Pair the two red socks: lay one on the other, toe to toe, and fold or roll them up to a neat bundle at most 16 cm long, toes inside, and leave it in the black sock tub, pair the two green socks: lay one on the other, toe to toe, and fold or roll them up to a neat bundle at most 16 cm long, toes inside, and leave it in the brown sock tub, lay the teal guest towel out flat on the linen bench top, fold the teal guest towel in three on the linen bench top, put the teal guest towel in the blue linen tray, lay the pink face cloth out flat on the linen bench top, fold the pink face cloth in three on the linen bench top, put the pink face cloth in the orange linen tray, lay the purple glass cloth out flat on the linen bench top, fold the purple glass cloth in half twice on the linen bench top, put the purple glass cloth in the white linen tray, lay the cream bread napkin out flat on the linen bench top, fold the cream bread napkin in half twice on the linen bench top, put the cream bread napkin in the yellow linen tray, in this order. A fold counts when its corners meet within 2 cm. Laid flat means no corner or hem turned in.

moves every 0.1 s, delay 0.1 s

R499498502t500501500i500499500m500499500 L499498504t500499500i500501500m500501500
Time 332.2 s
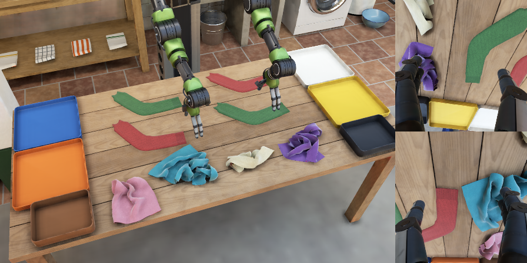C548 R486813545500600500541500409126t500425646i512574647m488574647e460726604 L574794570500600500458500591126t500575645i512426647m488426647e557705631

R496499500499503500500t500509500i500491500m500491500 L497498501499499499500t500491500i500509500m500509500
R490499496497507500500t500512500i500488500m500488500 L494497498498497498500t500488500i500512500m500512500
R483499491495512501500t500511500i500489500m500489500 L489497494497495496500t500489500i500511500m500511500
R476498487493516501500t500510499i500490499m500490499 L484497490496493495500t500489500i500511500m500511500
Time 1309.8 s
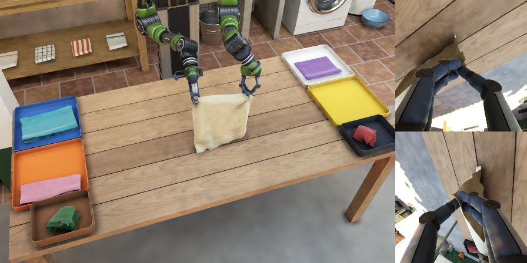C548 R490778548514587454490548587000t500494646i512503647m488506648e430749659 L552783567507598479595487471000t500502645i512491647m488489646e530744669

R493527526497499499500 L494525522501498501500
R492526528497500499500 L493524523501498501500
R492525528497500499500 L493523524502497501500
R492525527497500499500 L493524524502497501500
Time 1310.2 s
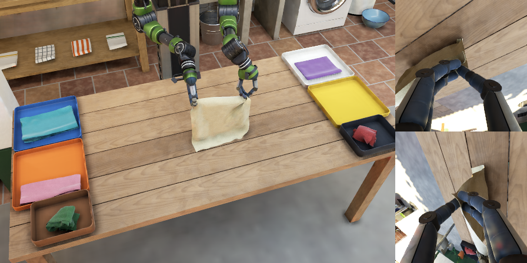C548 R488787555516586451490551586000t500494646i512503647m488506648e425750666 L550792573506598480596489473000t500502645i512491647m488489646e529746675

R492526527 L493524524502497501500
R491526527498500499500 L493525524
R491526528498500499500 L492525524501498501500
R492524528497500499500 L492524524502498501500
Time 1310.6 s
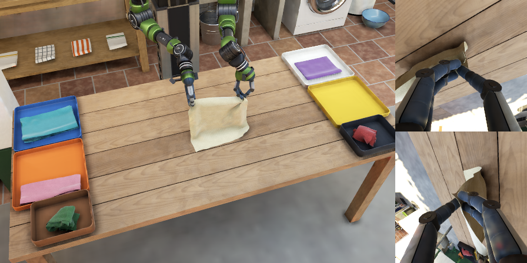C548 R486796563516584449491553584000t500494646i512503647m488506648e419750673 L548800580506598482597490476000t500502645i512491647m488489646e529748681

R492523527 L493522523502497501500
R493521524498500499500 L494520522
R494517519 L495516519501498501500
R495513515 L496512515
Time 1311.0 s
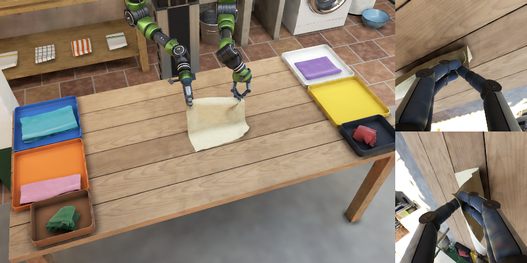C548 R483803572517583446492555583000t500494646i512503647m488506648e414749678 L546808587505599484597491478000t500502645i512491647m488489646e528749686

R497508510499500500500
L499503505
hold
hold
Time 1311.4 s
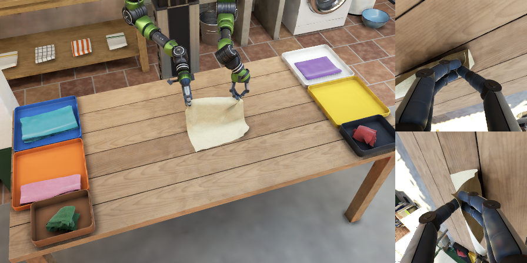C548 R482807575517582445492556582000t500494646i512503647m488506648e412748679 L545811591505599485597492479000t500502645i512491647m488489646e528749689

hold
hold
hold
hold
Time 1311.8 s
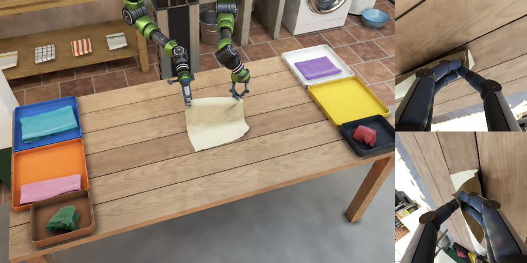C548 R482807575517582445492556582000t500494646i512503647m488506648e412748680 L545811591505599485597492479000t500502645i512491647m488489646e528749689

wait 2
B499500500
B492500500
B481501499
B469502499
B459502499
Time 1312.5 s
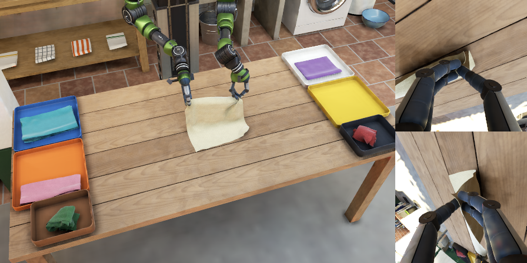C548 R481807578517582446492556582000t500494646i512503647m488506648e411748683 L544811593504599485597493479000t500502645i512491647m488489646e527749693

B450502499
L499498503 B443503498
B438503498
B436503498
